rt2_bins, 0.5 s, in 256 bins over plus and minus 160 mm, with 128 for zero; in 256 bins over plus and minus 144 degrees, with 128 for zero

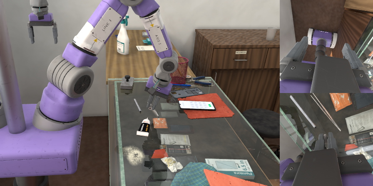R 186 -468 55, 23 20 -95, -32 -91 -27, 12. L 494 -1 239, 0 0 -100, 0 -100 0, 94. Camera -813 -292 627, 88 -11 -45, -11 -99 3

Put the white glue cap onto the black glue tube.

0 131 134 121 129 128 126 228 128 128 128 128 128 128 0
